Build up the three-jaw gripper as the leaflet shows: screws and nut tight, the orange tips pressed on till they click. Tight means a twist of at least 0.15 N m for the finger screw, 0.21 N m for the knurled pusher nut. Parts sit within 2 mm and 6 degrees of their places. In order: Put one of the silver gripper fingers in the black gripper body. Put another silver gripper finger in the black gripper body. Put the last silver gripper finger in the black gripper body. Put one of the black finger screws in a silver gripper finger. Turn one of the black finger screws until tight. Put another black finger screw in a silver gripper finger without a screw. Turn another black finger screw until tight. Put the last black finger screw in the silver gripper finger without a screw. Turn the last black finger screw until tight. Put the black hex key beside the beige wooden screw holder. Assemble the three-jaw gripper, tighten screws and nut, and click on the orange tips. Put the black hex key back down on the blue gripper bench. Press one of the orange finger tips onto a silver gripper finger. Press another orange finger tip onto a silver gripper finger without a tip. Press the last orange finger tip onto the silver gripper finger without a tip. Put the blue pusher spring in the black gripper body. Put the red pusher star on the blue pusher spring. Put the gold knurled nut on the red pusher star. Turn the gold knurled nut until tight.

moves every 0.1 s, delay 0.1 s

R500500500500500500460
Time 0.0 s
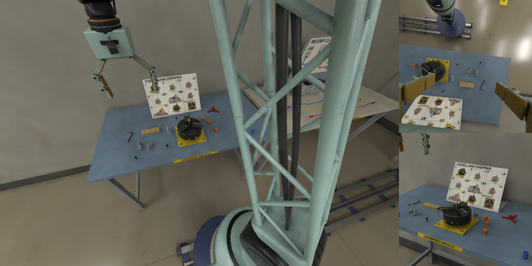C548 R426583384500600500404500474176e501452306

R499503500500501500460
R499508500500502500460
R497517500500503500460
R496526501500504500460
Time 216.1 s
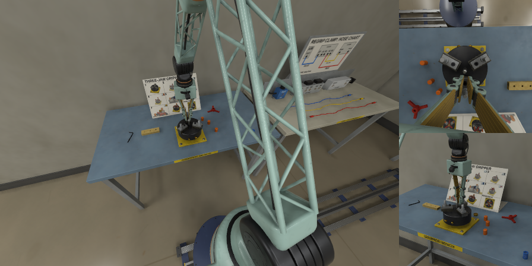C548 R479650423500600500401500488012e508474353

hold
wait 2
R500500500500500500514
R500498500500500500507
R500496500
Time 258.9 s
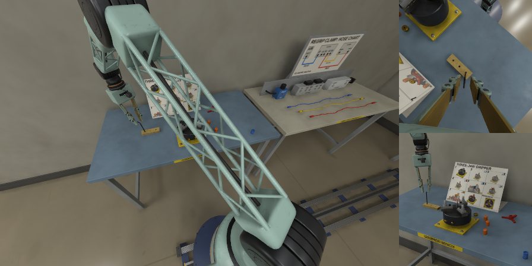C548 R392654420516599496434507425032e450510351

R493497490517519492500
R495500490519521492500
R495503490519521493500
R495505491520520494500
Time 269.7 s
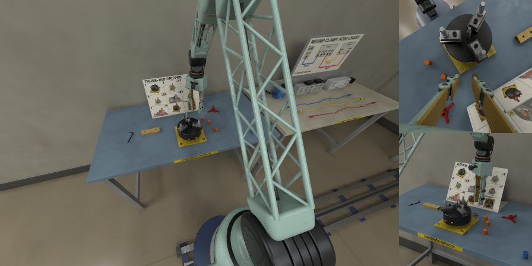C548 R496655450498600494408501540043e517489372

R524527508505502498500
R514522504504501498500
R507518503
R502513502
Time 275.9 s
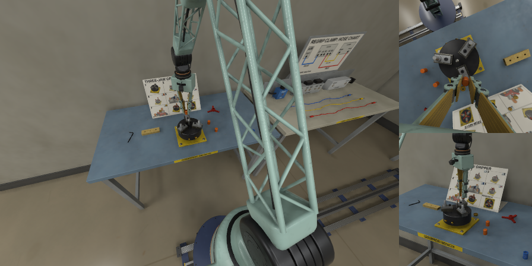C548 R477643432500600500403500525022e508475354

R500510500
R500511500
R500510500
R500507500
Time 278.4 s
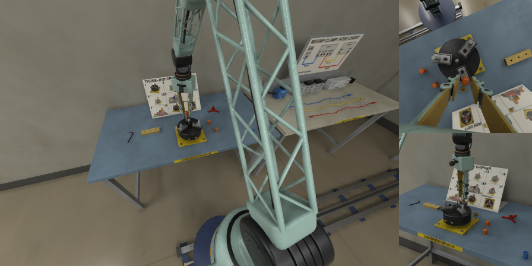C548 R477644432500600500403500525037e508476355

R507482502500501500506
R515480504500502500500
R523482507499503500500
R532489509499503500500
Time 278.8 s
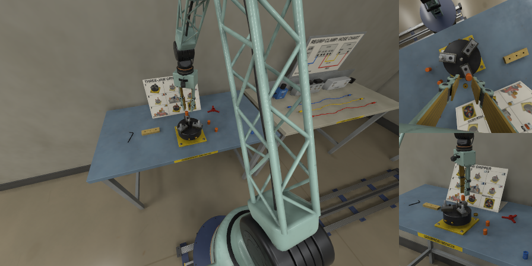C548 R483635433500600500404500528042e513471351

R538499511500504500500
R542513512500505499500
R542525512500505499500
R538535511500505499500
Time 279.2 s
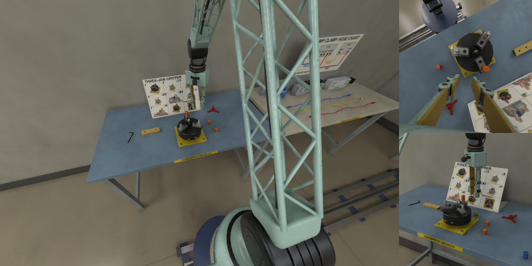C548 R498638438499600500406499533043e520472354

R535541509500504499500
R529543508500504499500
R525539506501504499500
R518533504
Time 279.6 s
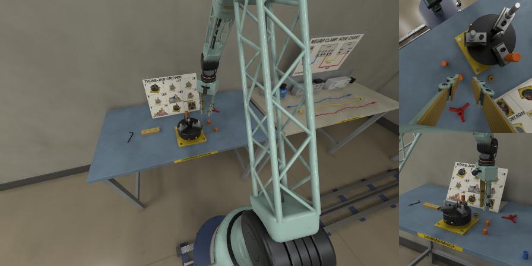C548 R514658442499600499408499540043e528483368

R513528503502502498500
R507521502
R503515501501500499500
R501511500
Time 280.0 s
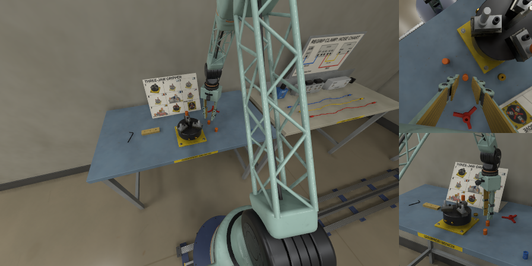C548 R518667443500600499409500542043e529488374

R500509500
R500505500
R500503500
hold
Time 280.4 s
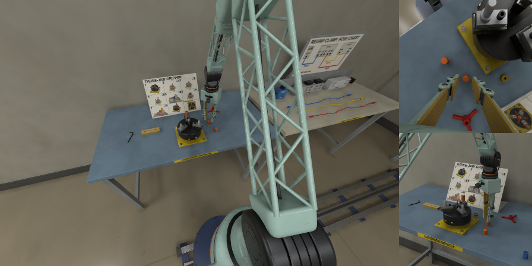C548 R518670443500600500409500541043e529490375

hold
hold
R500504500
R499508499
R499514500500501500500
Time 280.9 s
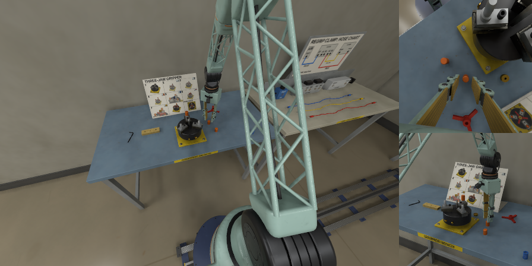C548 R518671443500600500409500541043e529490376

R500517500
R500514500
R500507500
R500502500
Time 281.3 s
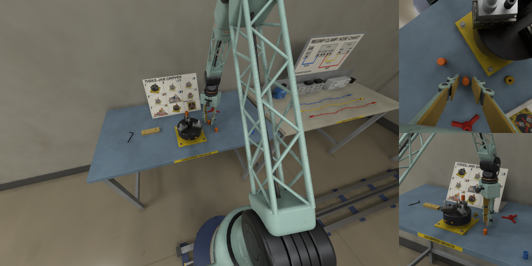C548 R518677443500600500409500542043e528494379

R500502500
hold
R500500500500500500460
R500500500500500500460
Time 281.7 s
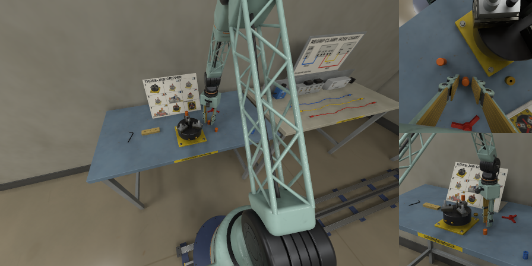C548 R518678443500600500409500542043e528494380

R500500500500500500460
R500500500500500500461
hold
hold
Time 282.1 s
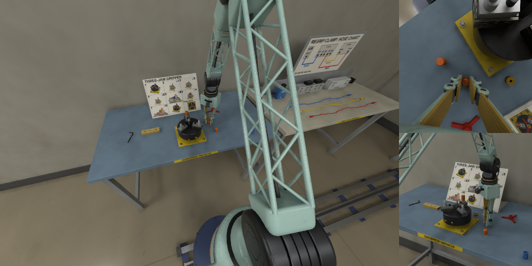C548 R518678443500600500409500542022e528494380

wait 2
R500497500
R499493499
R498486496500499500500
R495479492500498500500
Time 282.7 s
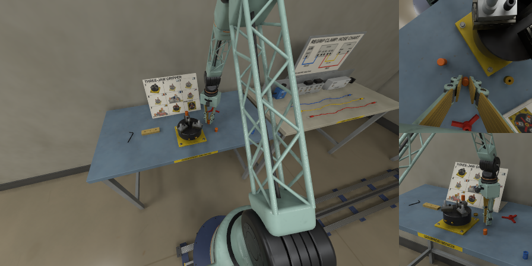C548 R517675442500600500409500542022e528492377

R492470487500498500500
R489464481499497500500
R485458474499496500500
R482455471499495500500
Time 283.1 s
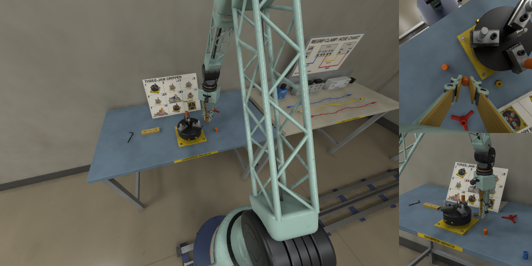C548 R513662436500600501408499538022e527483369

R481454468498494500500
R481456467497494500500
R481461468497495500500
R482469470497496500500
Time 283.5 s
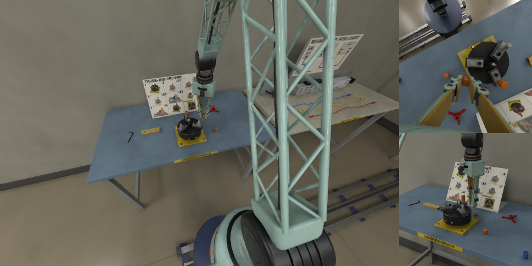C548 R504640420500600502404500530022e524465345

R485480475497496500500
R489489481
R492499488498498501500
R496506493
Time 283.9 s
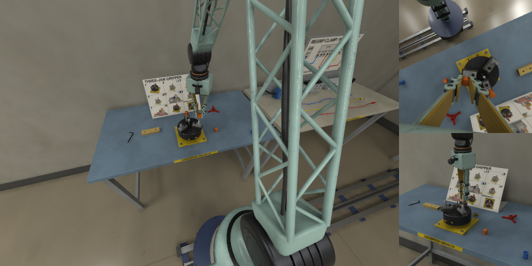C548 R499634412501600501403500526022e522461337

R499508498
R500506500
R500504500
R500503500
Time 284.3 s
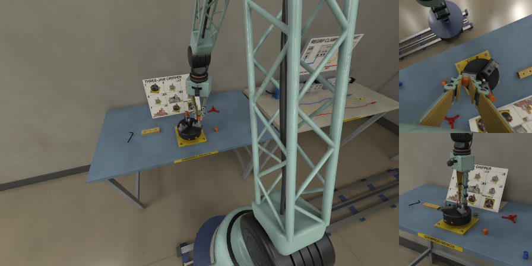C548 R499637410500600500403500525022e522461339

hold
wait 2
R500501500
R500503500
R500505500
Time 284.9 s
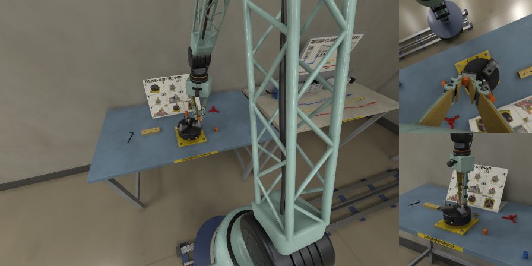C548 R499638410500600500403500525022e521462339

R500506500
R500507500
R500507500
R500508500
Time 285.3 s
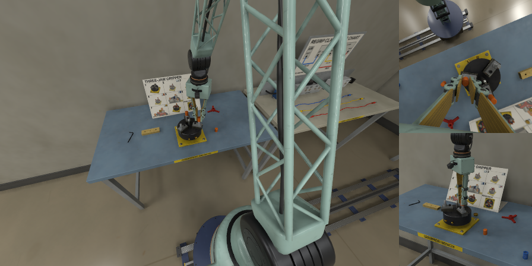C548 R499641410500600500403500525022e521463342

R500508500
R500508500
R500509499
R500510499
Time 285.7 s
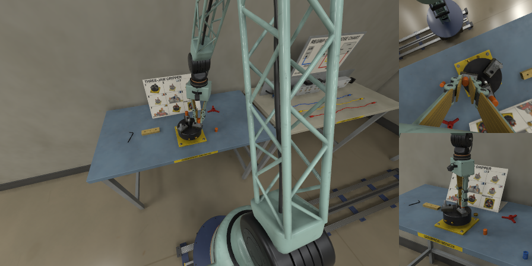C548 R499643411500600500403500525022e520464343

R500511500
R500510500
R500507500
R500504499
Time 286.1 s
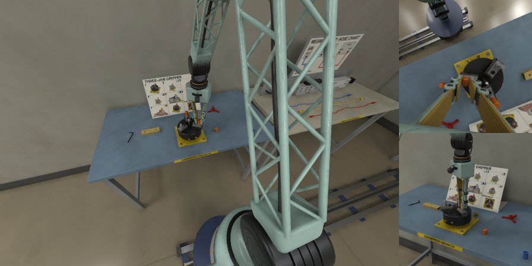C548 R499646411500600500403500525022e520466345

R500501499
R500499499
R500498499
R500497499
hold
hold
R500500500
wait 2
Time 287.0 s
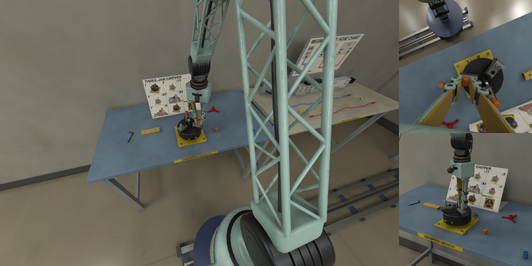C548 R499646411500600500403500525022e520466345

hold
R500499500500500500515
R500498499500500500514
R500497499
hold
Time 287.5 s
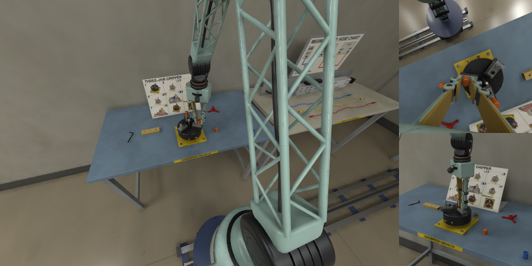C548 R499645410500600500403500525036e520465344

hold
hold
hold
hold
R500496500
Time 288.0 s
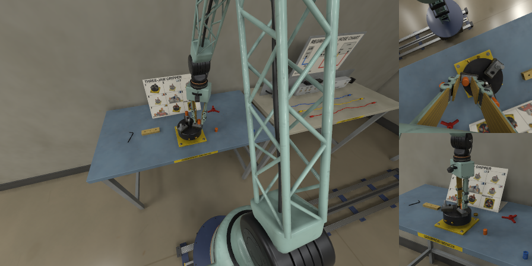C548 R499645410500600500403500525036e520465344

R500491500
R500483500
R502478501500501500506
R507474503500502500500
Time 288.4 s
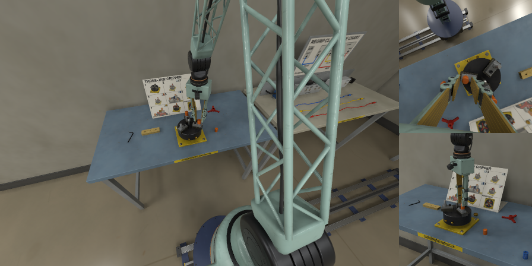C548 R499640410500600500403500525036e521463341

R513476506500503500500
R519486508499504500500
R524499509499504500500
R530517512500504499500
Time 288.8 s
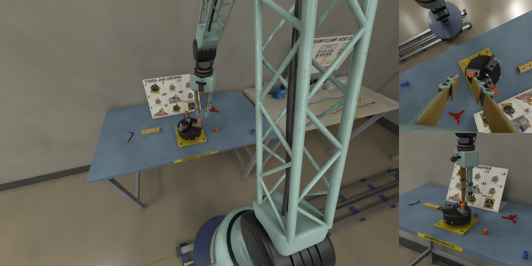C548 R505631413499600500405499530042e526459336

R533531513500505499500
R533541513500505499500
R532545512501504499500
R528544511501504499500
